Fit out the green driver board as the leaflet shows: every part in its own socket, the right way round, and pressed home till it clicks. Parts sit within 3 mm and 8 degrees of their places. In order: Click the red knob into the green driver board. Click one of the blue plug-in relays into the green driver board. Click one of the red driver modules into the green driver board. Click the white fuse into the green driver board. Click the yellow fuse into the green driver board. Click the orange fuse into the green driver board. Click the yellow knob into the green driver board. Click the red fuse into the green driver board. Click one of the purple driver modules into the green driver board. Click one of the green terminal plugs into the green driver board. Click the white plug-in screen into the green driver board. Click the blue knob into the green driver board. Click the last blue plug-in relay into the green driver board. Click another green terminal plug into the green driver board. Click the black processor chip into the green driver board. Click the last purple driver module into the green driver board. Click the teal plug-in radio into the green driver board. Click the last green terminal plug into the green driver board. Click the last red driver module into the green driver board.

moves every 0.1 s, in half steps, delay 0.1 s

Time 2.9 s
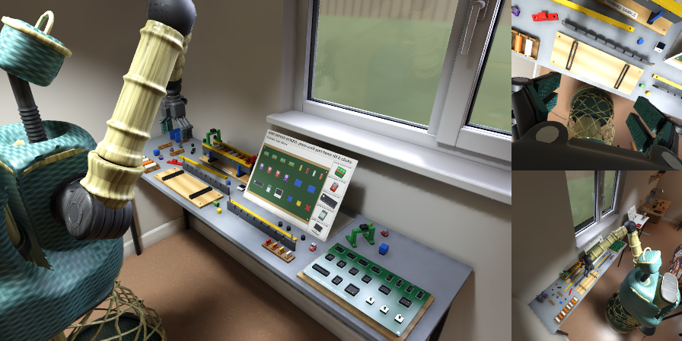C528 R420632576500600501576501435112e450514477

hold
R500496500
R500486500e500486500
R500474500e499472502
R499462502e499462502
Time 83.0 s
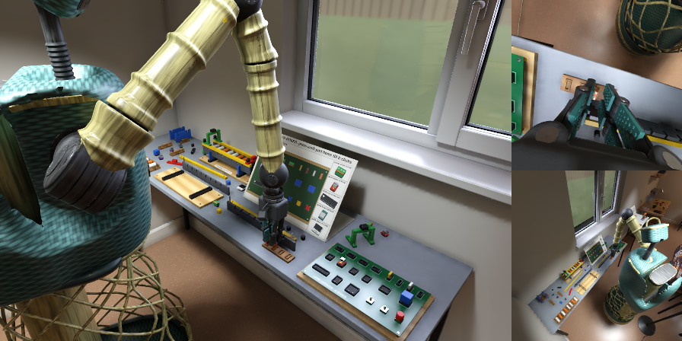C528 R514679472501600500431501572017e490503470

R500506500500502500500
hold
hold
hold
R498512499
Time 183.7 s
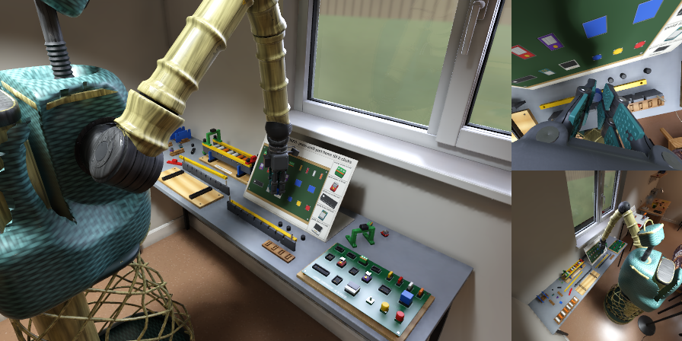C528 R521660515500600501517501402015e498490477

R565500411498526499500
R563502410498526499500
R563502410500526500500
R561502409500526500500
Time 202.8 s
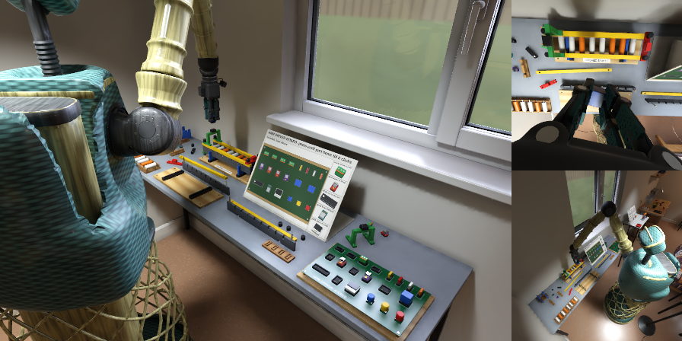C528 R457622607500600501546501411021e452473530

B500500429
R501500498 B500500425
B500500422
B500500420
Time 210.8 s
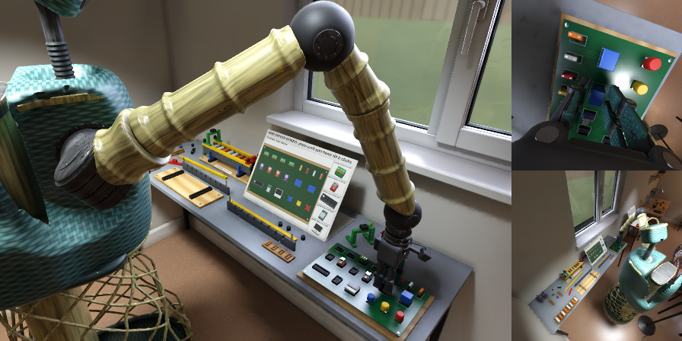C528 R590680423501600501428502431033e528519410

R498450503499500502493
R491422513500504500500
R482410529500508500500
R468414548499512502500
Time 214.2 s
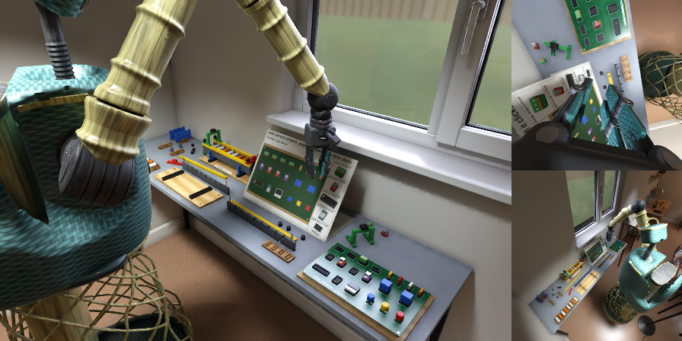C528 R547625488500600501401500484026e472479458

B500500529
R499500504 B500500539
B500500548
R498500503 B500500556
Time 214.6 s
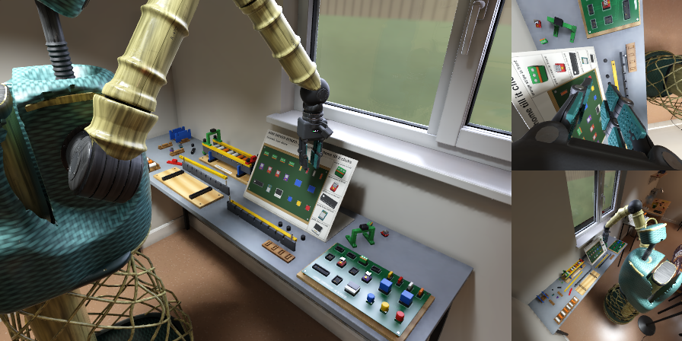C528 R543626505500600501403500474026e471479466

B500500564
B500500570
R499498502 B500500574
R499498502 B500500577
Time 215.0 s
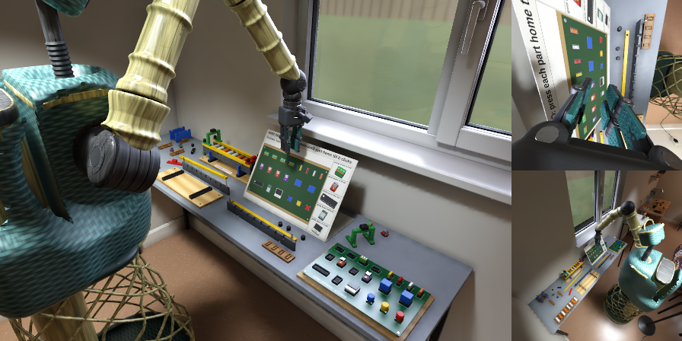C528 R529626537500600501410500456026e466479484

B500500579
B500500579
B500500580
B500500577
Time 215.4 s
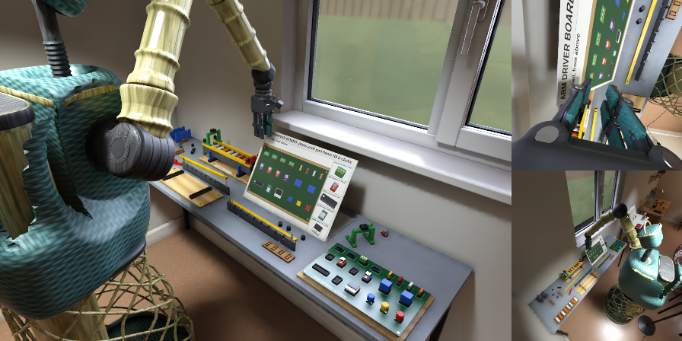C528 R504625572500600501423500436026e456479505

B500500573
B500500569
B500500563
B500500556
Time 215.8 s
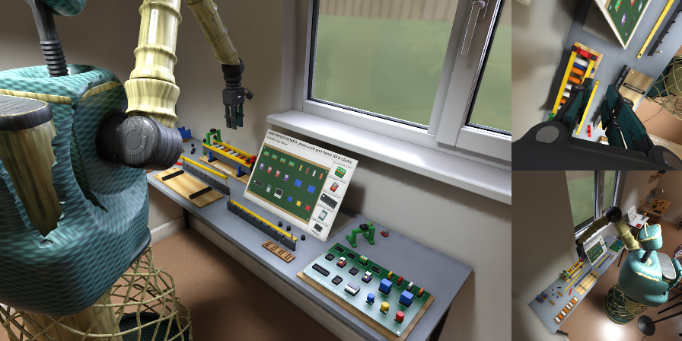C528 R475625597500600501439500421026e442479522

R501500498 B500500548
B500500539
B500500529
R501500498 B500500519
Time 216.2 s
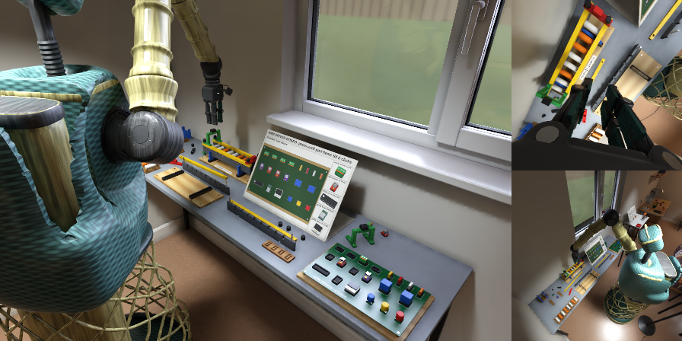C528 R454626609500600501451500413026e430479531

hold
R504498498
hold
hold
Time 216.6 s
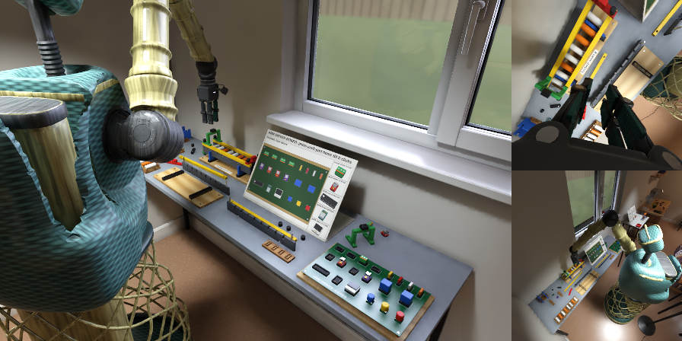C528 R451625610499600501453500412026e428479533

hold
R489508519500504500500
R477518542500508500500
R463532567500512500500
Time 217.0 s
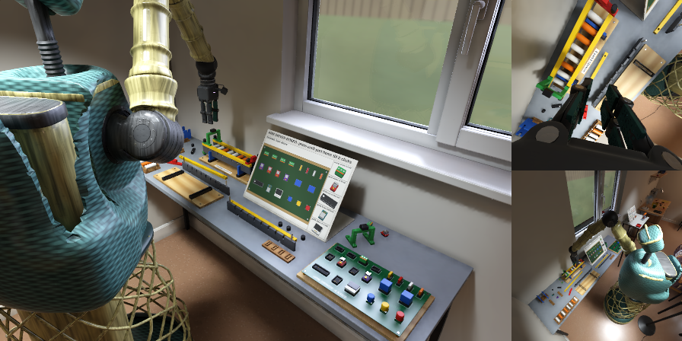C528 R449626613499600501451500413026e428479534

R456540584500516500500
R450544590500518500500e462562566
R448546588501520498500e482560561
R446548584501520498500e502560558
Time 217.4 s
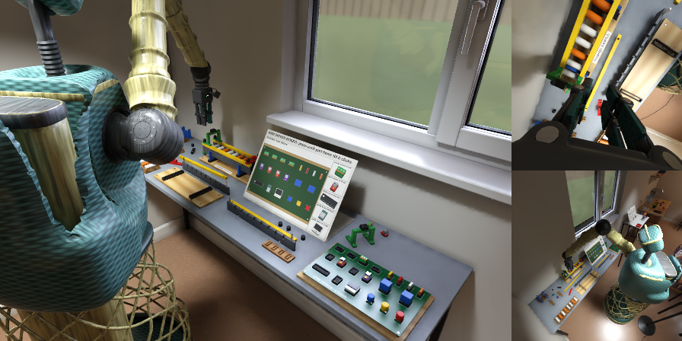C528 R440635631499600500441500420026e420491547

R450552582502520501500e506564559
R456558584502520501500e512570561
R468562585503522500500e505578561
R486566587503526500500e495588561
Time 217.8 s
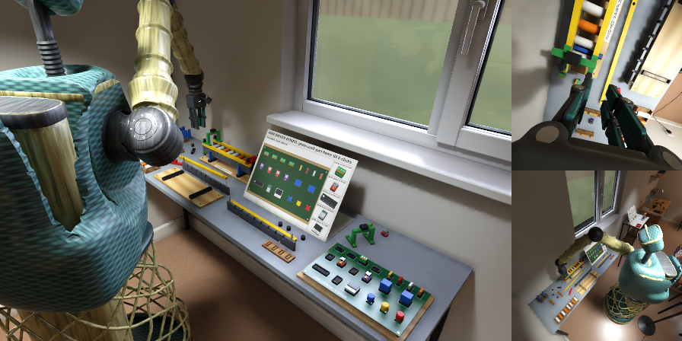C528 R429647649500600500429500430026e420505560

R502572583503526500500e495594561
R509582569503522500500
R510592551503516500500
R508592530503510500500
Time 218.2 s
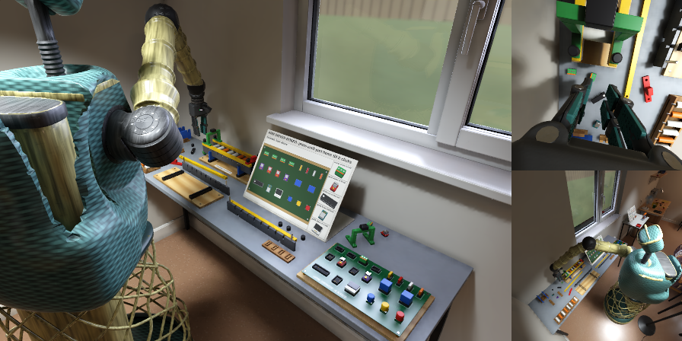C528 R430664665500600500418500443026e419525573

R502582514
R503558502503502500500
R504534498
R503514500
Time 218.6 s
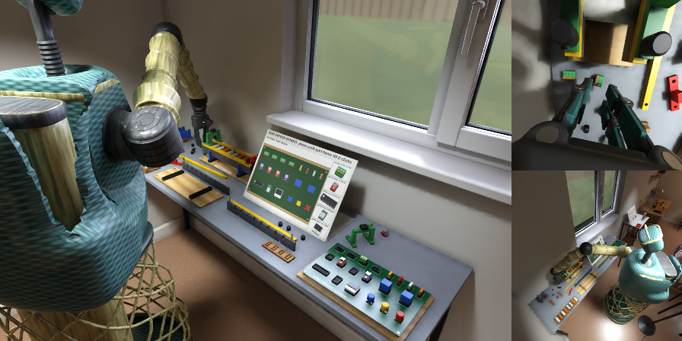C528 R430680668500600500416500446026e420541580

R500504500
hold
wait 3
R497500500
hold
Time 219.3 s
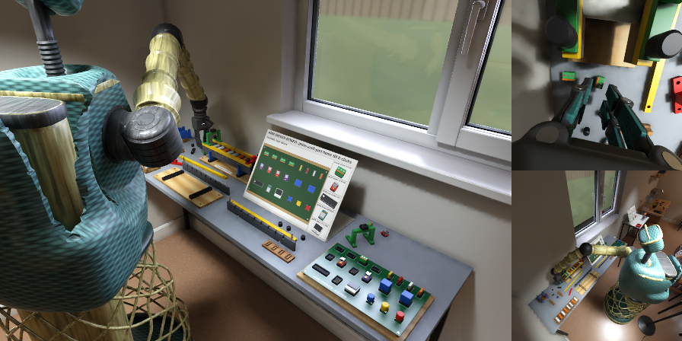C528 R430680668500600501416501446026e420541580

hold
hold
R500510497
R498522496500502500500
R498528499
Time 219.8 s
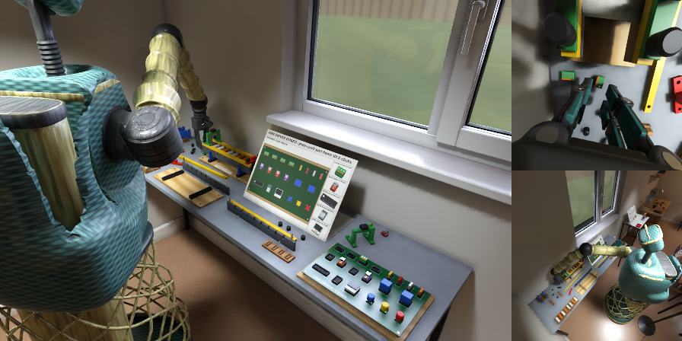C528 R430681668500600501416501446026e420542580

R500524500
R500516500
R500506500
hold
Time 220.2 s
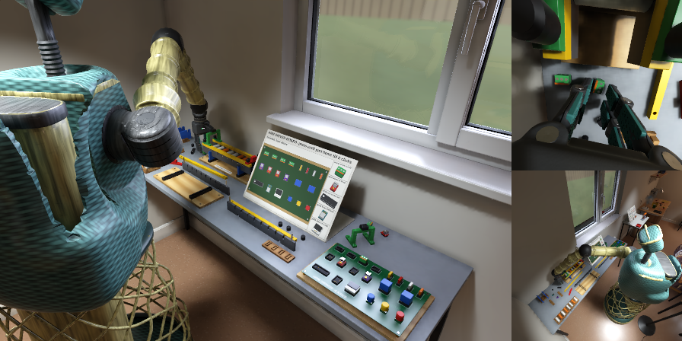C528 R430686668500600501415500447026e420546581

R500500500500500500474
hold
hold
hold
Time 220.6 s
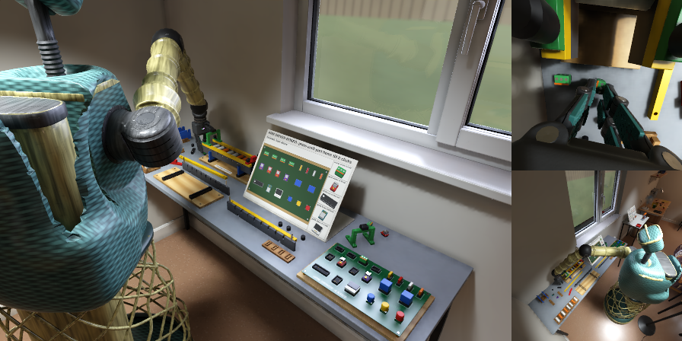C528 R430687668500600501415500447014e420546581

hold
hold
R498476499
R498446499
R500416500e501442478
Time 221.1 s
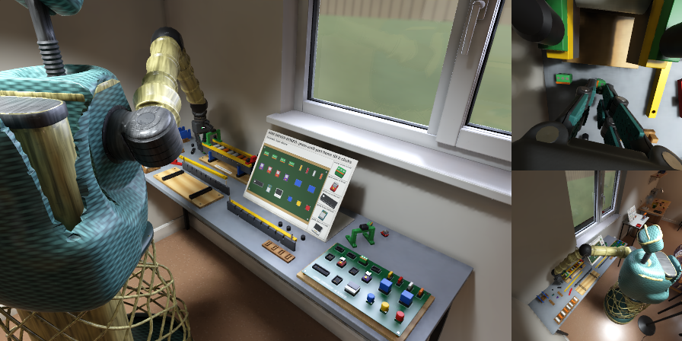C528 R430683668500600501415501447014e420544581

R498400499e502434474
R500392500
R502394497497502500500
R510400480497508500500
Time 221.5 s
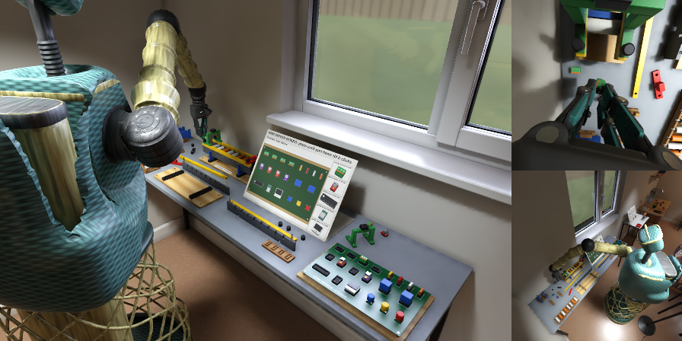C528 R430662668500600501415501447014e419530575

R521408461500514500500
R534426436500522500500
R544446419497530500500
R546466413497534500500e504436454
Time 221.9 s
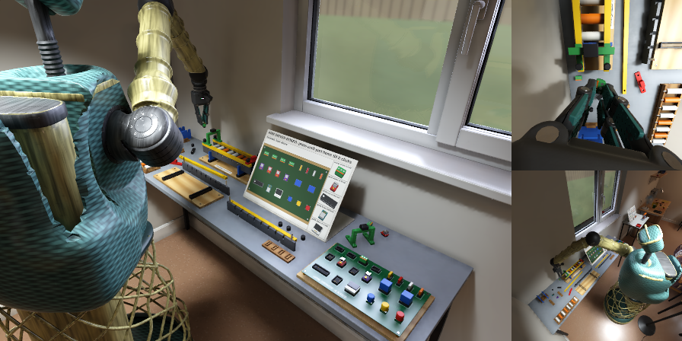C528 R435644658500600502409501458014e418513565

R549476409498536499500e504440454
R550482408498536499500e502446457
R554484406497536500500e503452458
R555486404497536500500e503456458
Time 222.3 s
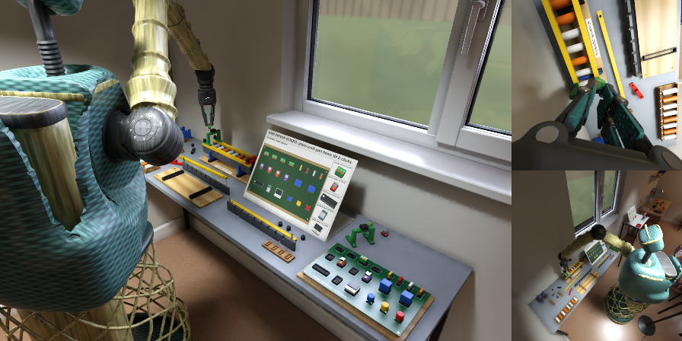C528 R446638638500600501401500484014e419500555

R554488406498538499500e502458460
R554488406498538499500e503462462
R553488407498538499500e504466464
R554488413498538499500e506470465
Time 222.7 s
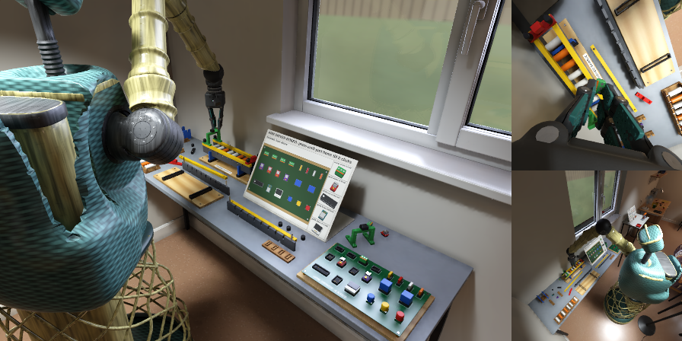C528 R458636617500600501401500512014e420490546

R554488416498536499500e506472468
R553490417498536499500e507476473
R550490420500538500500e509478474
R551490426500538500500
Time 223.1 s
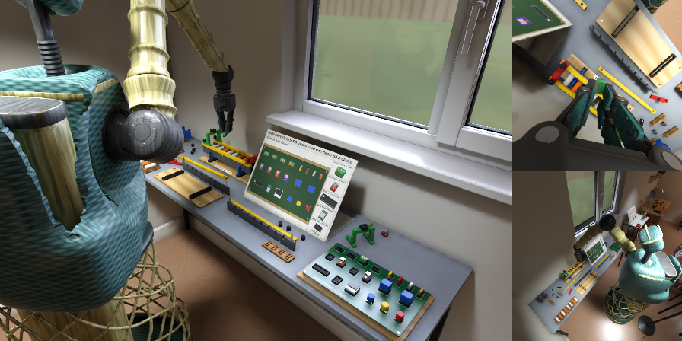C528 R469633599500600501408500539014e423483538

R553492427498536499500
R553492430498536499500e494494491
R551492433498536499500e484500498
R551492433498538499500e492500497
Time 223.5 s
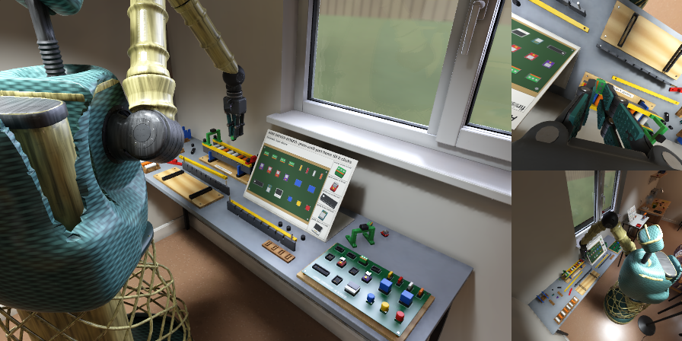C528 R481632583500600501423499563014e424480534

R553492437498538499500e506498495
R555494438498536499500e506502502
R555496438500536500500e491510516
R552494439500536500500e495510514
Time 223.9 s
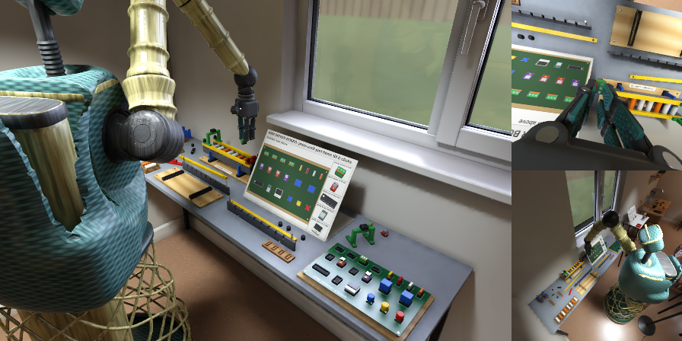C528 R493630569500600501443499582014e425479533

R552492439498536499500e509506509
R558492434498538499500e500514520
R560492428498538499500e506516522
R559492426498536499500e522510514
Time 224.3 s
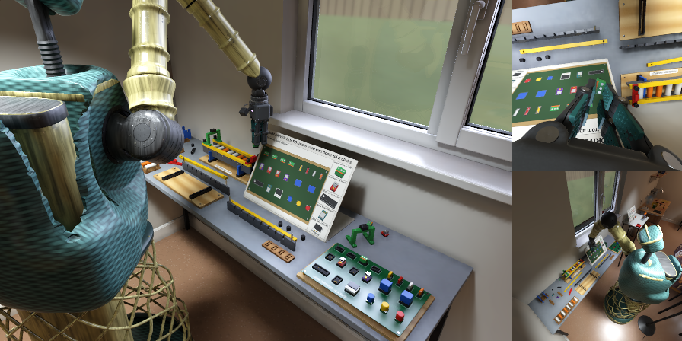C528 R505629555500600501469499595014e426481536

R559492422498536499500e520518524
R563492417498536499500e524518525
R564490415498536499500e532522528
R565488414498534499500e536526531
